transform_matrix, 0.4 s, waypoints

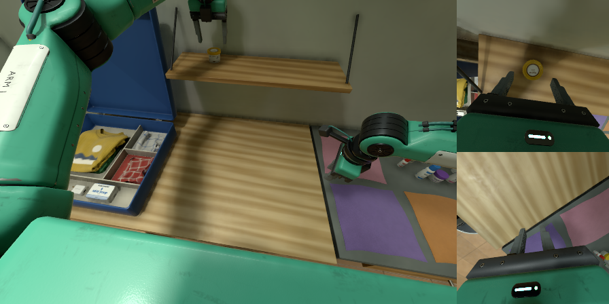R 455 -265 191, 18 0 -98, 91 -38 16, 30. L 812 173 423, 24 -1 -97, 0 -100 1, 80. Base. Head 9 52. Camera 131 10 648, 61 9 -79, 15 -99 0
right matrix: 0.371 0.912 0.175 0.455 0.926 -0.377 0.000 -0.265 0.066 0.162 -0.985 0.191; gripper: 0.030
left matrix: 0.971 0.001 0.241 0.812 0.002 -1.000 -0.005 0.173 0.241 0.006 -0.971 0.423; gripper: 0.080
base: 0.000 0.000 0.000
head: 0.152 0.899

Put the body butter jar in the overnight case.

right matrix: 0.371 0.912 0.175 0.455 0.926 -0.377 0.001 -0.265 0.067 0.162 -0.984 0.191
left matrix: 0.970 0.002 0.245 0.827 0.003 -1.000 -0.004 0.175 0.245 0.005 -0.970 0.371
head: 0.149 0.899
